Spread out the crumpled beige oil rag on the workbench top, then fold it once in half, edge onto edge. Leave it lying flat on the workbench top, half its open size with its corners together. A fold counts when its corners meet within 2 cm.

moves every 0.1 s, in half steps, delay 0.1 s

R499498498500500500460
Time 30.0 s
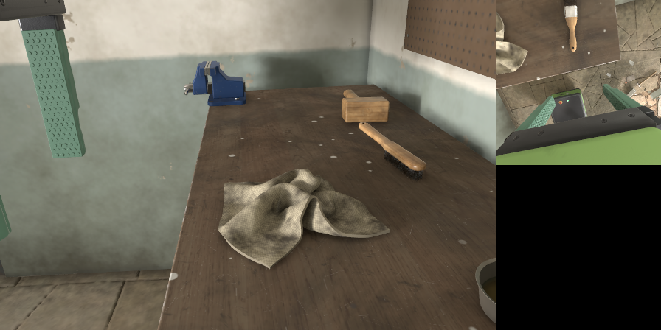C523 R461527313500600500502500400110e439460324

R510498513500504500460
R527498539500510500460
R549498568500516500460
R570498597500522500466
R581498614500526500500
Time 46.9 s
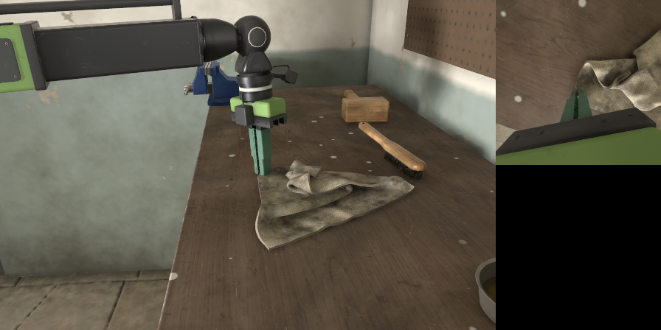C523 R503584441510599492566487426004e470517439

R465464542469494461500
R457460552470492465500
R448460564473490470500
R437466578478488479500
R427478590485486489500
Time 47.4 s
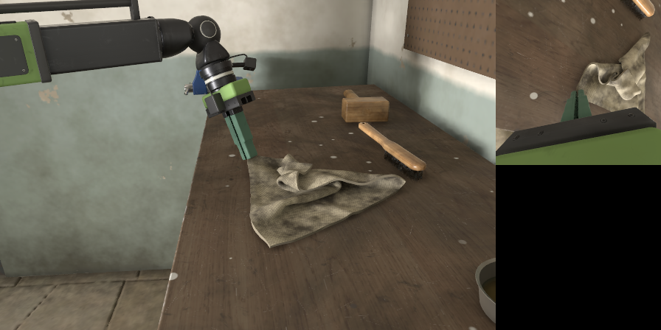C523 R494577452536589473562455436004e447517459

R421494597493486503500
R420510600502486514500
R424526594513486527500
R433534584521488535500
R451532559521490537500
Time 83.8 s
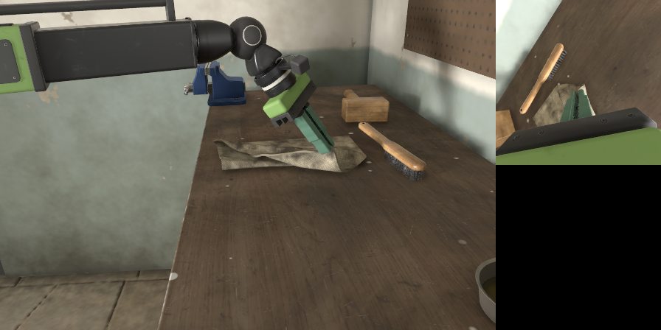C523 R537569444564577500457535417005e471517435

R549448625462458470500
R554476631458456487500
R554500633458456502500
R554526631459456517500
R550542622462458528500
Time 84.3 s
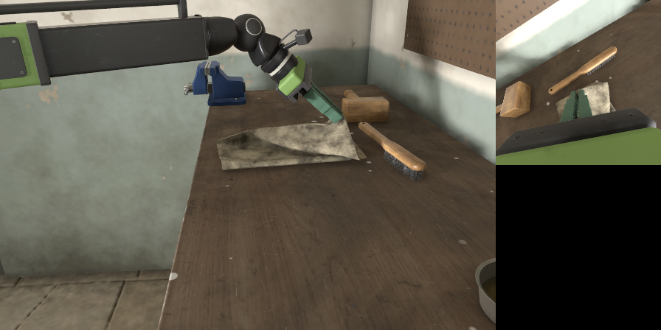C523 R548565470570571500488511401005e479517459

R540550598471464535500
R528548569480472536500
R514536540491484530500
R506522521495492519500
hold
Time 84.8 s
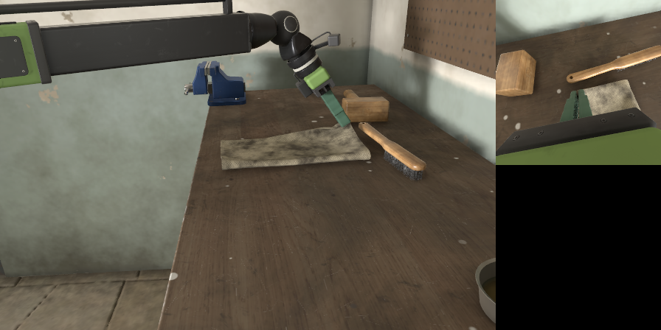C523 R555574485553585500506496400005e497517473

R499502503500498504500
hold
hold
hold
R501500497
R501512497e501514497
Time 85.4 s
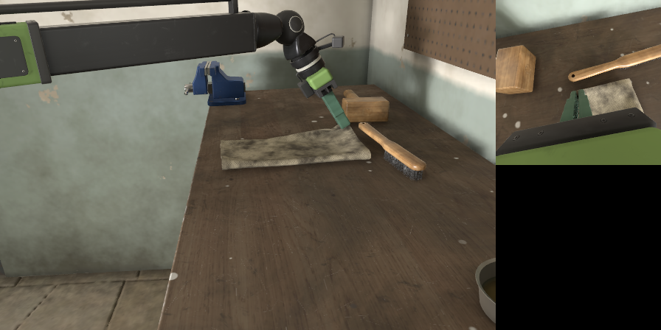C523 R555575485551586500507496400005e498517474

R499524498e501526497
R499528498e499530498
Re499522498
R499508498
hold
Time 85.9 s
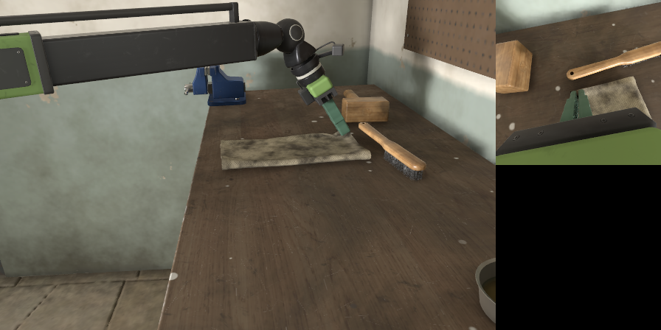C523 R555580485551586500507496400005e498522473

hold
hold
R497496503
R496496506
hold
R497496503500500500511
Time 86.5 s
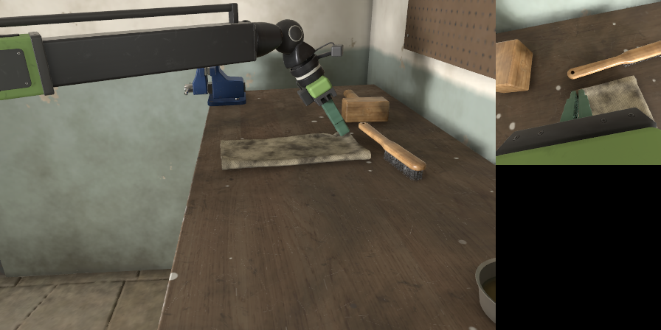C523 R554580486551586500507496400005e498522474

R498496505
R497496510500500500516
R498496512
R498496512502500499500
hold
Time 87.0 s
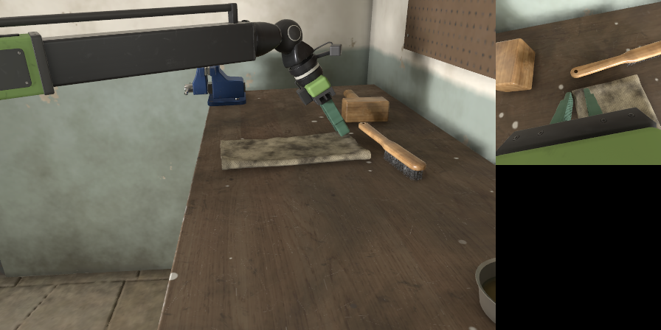C523 R554580488552586500507496400028e497522476

R500496504
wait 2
R499496498
hold
R499492498
R499482498e500484500
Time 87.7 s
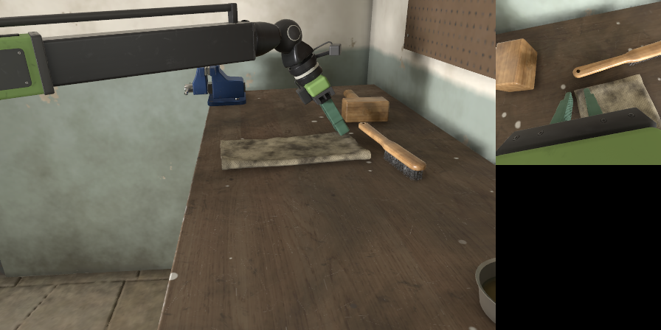C523 R554580489552586501507497400028e497522476

R499466498e500468500
R498448496e497456499
R499432498e493446499
R499426498e491442499
R499428498e494442500
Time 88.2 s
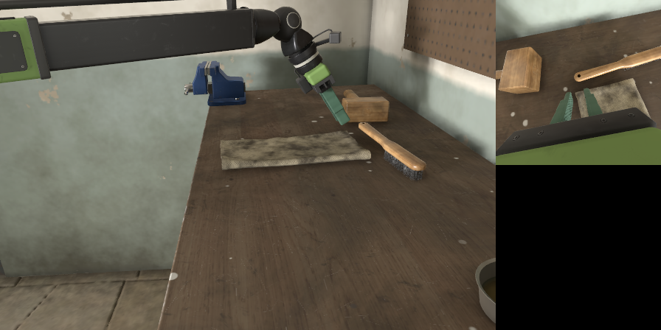C523 R554570489553585501507497400028e497513476

R499430498e496442500
R499430498e497442499
R499430498e497442499
R499432498e497442499
R499438498e503442501
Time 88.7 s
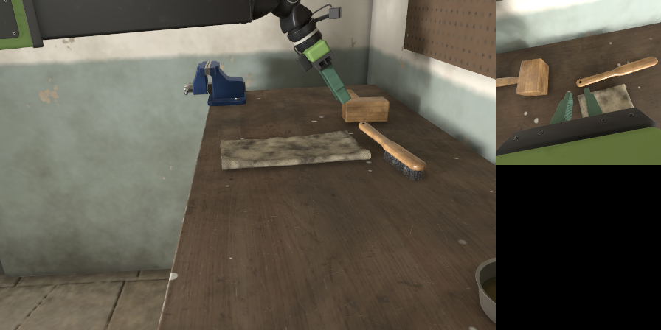C523 R554557489553585501507496400028e496500476

R499450498e509448501
hold
hold
hold
hold
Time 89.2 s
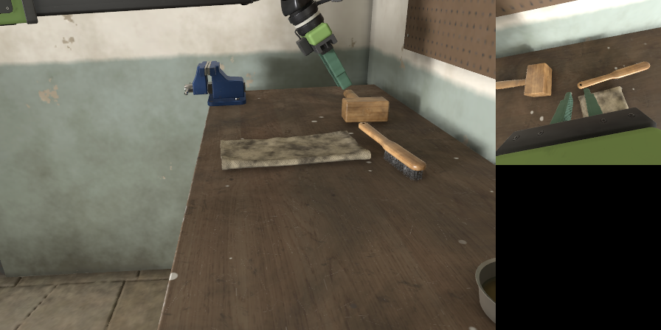C523 R554552489552586501507497400028e497494476

hold
hold
hold
hold
hold
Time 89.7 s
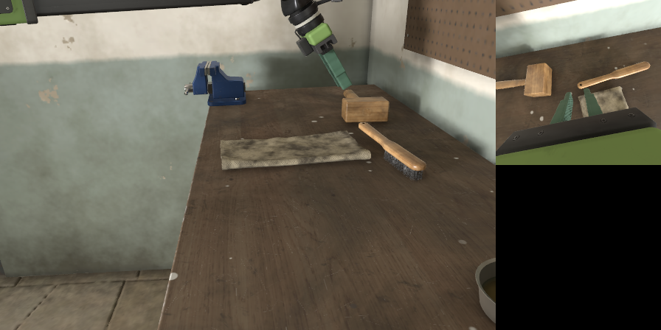C523 R554552489552586501507497400028e497494476

hold
